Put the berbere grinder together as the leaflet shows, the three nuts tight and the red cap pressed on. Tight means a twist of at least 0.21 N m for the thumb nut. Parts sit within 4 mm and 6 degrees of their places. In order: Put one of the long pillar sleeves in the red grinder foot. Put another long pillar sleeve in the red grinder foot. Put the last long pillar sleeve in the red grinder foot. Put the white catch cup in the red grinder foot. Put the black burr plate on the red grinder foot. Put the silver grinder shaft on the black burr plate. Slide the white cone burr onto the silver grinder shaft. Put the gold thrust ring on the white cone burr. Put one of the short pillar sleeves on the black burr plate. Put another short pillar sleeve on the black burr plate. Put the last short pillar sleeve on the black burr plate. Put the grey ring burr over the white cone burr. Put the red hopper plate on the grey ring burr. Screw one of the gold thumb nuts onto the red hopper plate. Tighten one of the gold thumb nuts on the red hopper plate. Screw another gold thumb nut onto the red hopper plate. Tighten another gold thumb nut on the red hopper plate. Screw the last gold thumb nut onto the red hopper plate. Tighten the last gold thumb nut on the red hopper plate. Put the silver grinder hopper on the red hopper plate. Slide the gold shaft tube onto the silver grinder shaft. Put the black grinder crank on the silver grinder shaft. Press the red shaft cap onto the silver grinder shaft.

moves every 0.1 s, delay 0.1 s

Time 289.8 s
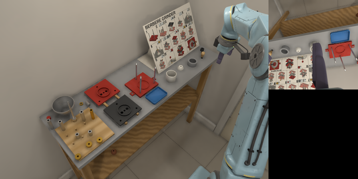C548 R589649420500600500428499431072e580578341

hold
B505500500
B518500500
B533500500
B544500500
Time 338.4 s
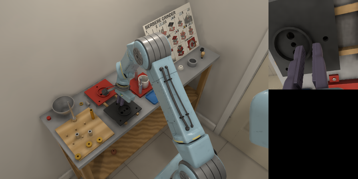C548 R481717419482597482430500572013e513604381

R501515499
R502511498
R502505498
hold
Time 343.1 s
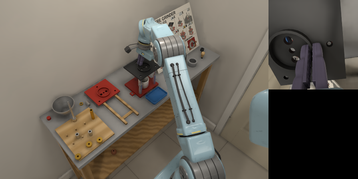C548 R507692465482597482432501574004e530617398

R500503500
R500508500
R500512499
R500516499
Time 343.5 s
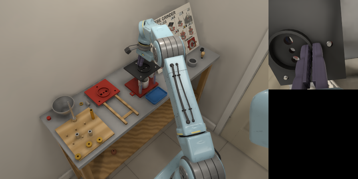C548 R507694466482597482432501574004e530618398

R500525499
R499530499
R500516499
R500509499
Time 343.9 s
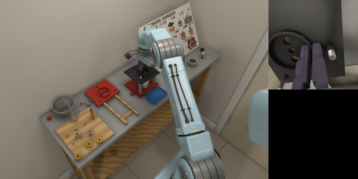C548 R507703465482597482432501573004e529621400

R500505500
hold
hold
hold
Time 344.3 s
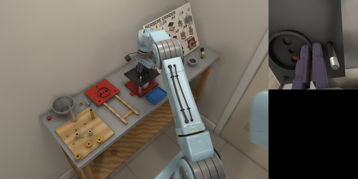C548 R507705465482597482432501574004e529622401

R501501501500500501514
R501501501500500501507
hold
hold
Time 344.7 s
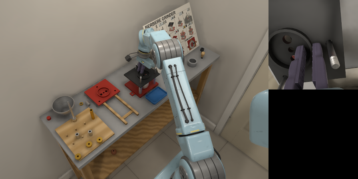C548 R507705466481597482432501574017e529623401

hold
R500500500
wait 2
R499492500
R496484498500499500500
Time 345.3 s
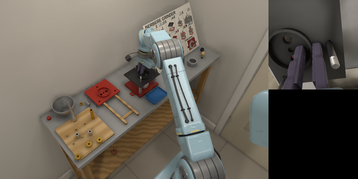C548 R507705466481597482432501574013e529623401

R489480489500498500500
R481480480500497500500
R472481473500495500500
R466483469500494500500
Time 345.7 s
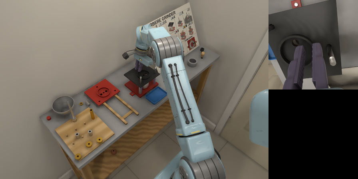C548 R503698461482597481430500572013e527616397

R462485468500493500500
R462487469500493500505
R461489469500493500500
R460490468500492500500
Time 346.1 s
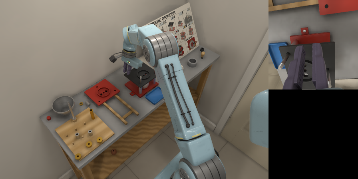C548 R487691448483597480424500565015e520607387

R460491468500492500500
R460492469499493500500
R460492470499493500500e485496486
R459493469500493500500e484497486
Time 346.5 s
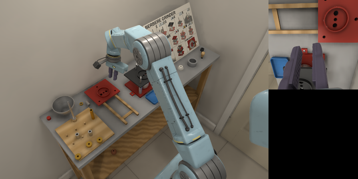C548 R470687434486597478417500556018e512603379

R460494469500493500500e483498486
R459495469500492500500
R460496470500492500500
R459496469500493500500
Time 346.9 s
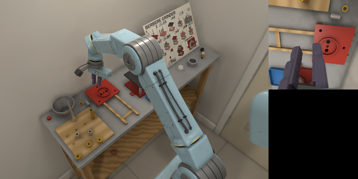C548 R452684420489597477411501546018e505602373

R459497469500493500500
R461499471500493501500
R464501474500493501500
R469502477500494500500
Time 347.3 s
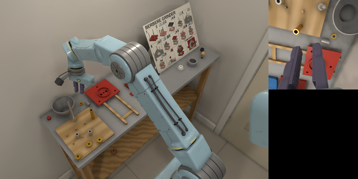C548 R434683407491597476407500536018e496605367

R479504484500496500500
R486505490
R494503496500499500500
hold
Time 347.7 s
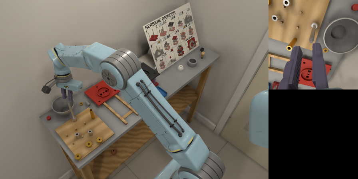C548 R424684399493597475405500530018e489608364

R500500500
hold
R500501500
R500507500
R500514501
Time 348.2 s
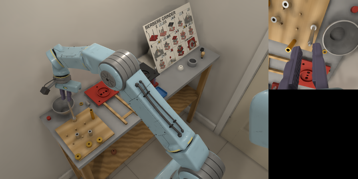C548 R424685399493597475404500529018e489609364

R500520501
R501523500
R500524500
R500522500
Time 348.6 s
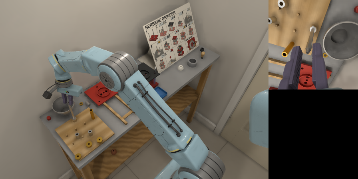C548 R424693399493597475404501529018e487612366

R502516500
R503510499
hold
hold
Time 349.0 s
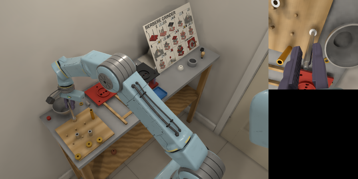C548 R425700399493597475404501529018e486614367

R500500500
R500500500500501500482
hold
R500500500500500500500
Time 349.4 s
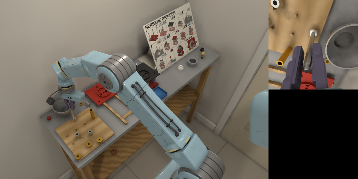C548 R425701399493597475405500530010e486614367

hold
hold
R500500500
hold
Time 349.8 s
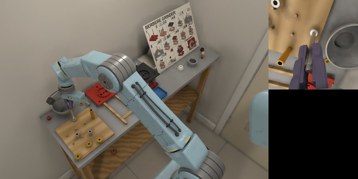C548 R425701399493597475405501530006e486614367

hold
R500491500
R502481501
R512476508
R523478516
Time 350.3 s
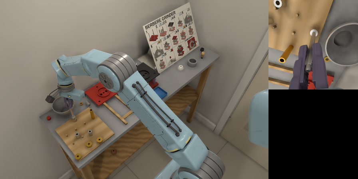C548 R425697399493597475405501530006e487612366

R533480523
R539482526
R542484528
R542486529
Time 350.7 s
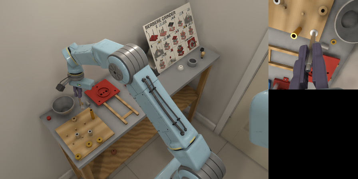C548 R438688408492597475405500530006e496605369

R541487529
R542487528
R543487528
R543488529
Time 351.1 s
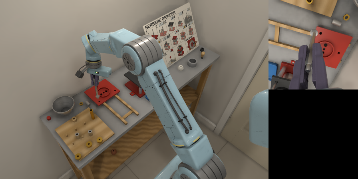C548 R456682420492597475405500530006e507601373

R542490529
R542490529
R542491529500499500500
R542492529
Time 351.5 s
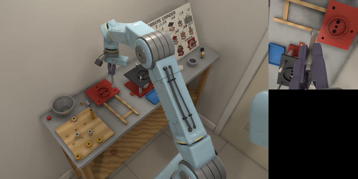C548 R475677433492597475404500530006e516600378

R543493530
R543495529
R543497529
R543499529
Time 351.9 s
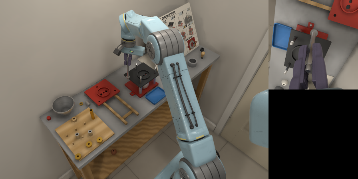C548 R494674446492596475404500529006e525602385

R538505526e520514518
R531510521
R518514512
R507515505
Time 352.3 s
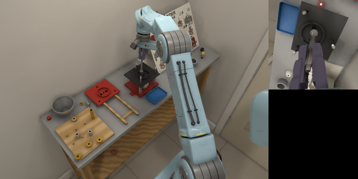C548 R510676457492596474404500529006e533608393

R501510501
R500503500
hold
hold
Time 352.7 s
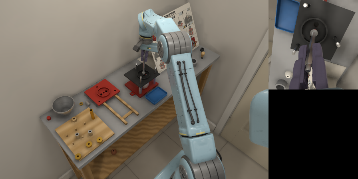C548 R512680459492596475404500529006e533610394

R500502500
R500503499501500499500
R500503499
R500503500
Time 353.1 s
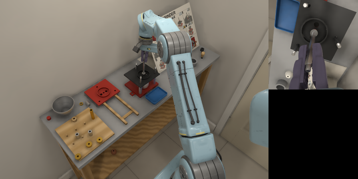C548 R512681458493597475404501529006e533610394

R500503500
R500503500
hold
R500501500
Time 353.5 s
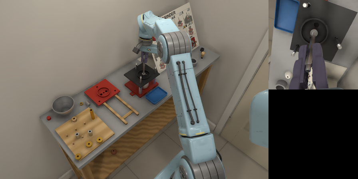C548 R512682458493597476404501529006e533610394

hold
hold
R500503500
R500507500500500500514
R500506500500500500507
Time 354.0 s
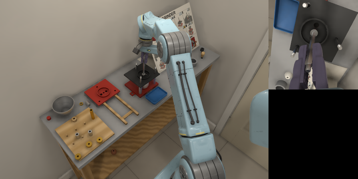C548 R512683458493597476404501529006e533610394

hold
hold
hold
hold
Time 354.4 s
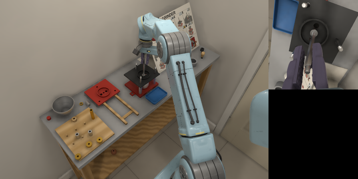C548 R512684458493597476404501529014e533611394

hold
R499492500
R498482501
R498470501
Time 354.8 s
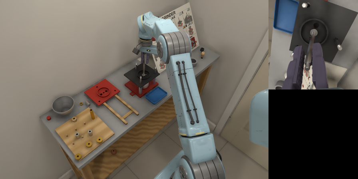C548 R512682458493597476404501529014e533610394

R500464501500501500500
R506471503499507501500
R512483507498513501500
R516496510498517501500
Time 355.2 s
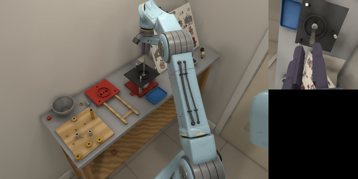C548 R513669459491597476407500536014e533608392

R517503511498518501500
R517508510498518501500
R518510511498519501500
R517510511498518502500
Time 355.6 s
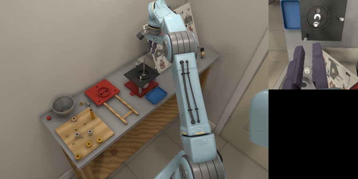C548 R520671464483596476420501560014e538610395

R516510511499518502500
R517511511499518501500
R517511510499518501529
R517513511499519502500
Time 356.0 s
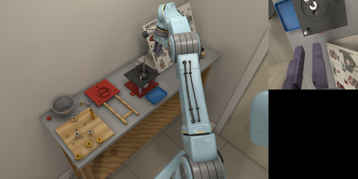C548 R528675469475595480439501579014e542613398

R517513511499519502500
R517513511499518502500
R517513511500518502500
R517513511500518502500
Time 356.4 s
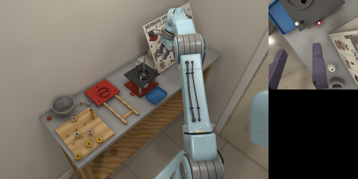C548 R535681474468594487464501593043e547616400

R517513512500518502500
R517514512500518502500
R518514512500519502500
R517514511500518502500
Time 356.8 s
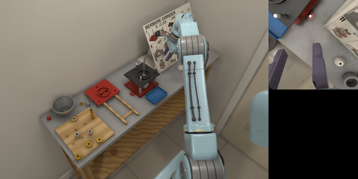C548 R543687479462593496492500600043e550619402

R517515511500518502500
R517515512500518502500
R518515512501519502500
R518515512501519502500
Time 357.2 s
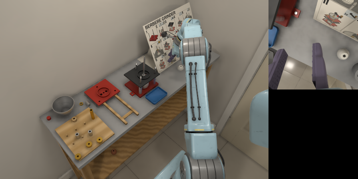C548 R550694484460591507519501598043e554622404

R518515511501518502500
R518516512501518502500
R518516512501518502500
R519516512502518502500
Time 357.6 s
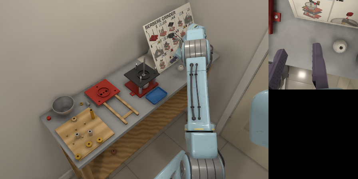C548 R558700490461590519546501589043e556625406

R519516512502518501500
R519517511501519501500
R518517511502518502500
R519518511502518501500
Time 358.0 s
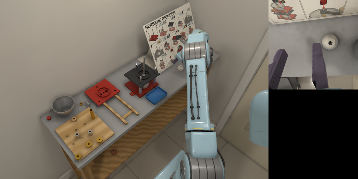C548 R566708495466589531569501572043e558630407

R518518511502518501500
R516517511502517501500
R515517509502515501500
R510513507501510500500
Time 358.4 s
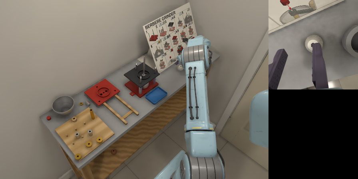C548 R574715500474587542585500552043e559635410

R507512504501507500500
R504506502
hold
R500500500
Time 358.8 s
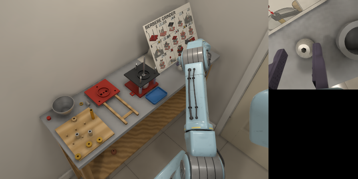C548 R577719501478587545590500544043e559639411

hold
R500501500
R500505500500501500500
R500511500500502500500
R500516499500503500500
R500516499500503500500
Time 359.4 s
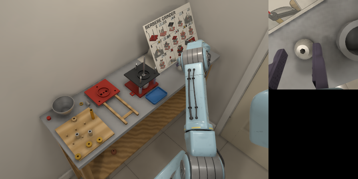C548 R577722501479587545590500543043e559640411

R499513499
R498509500
R498505500
hold
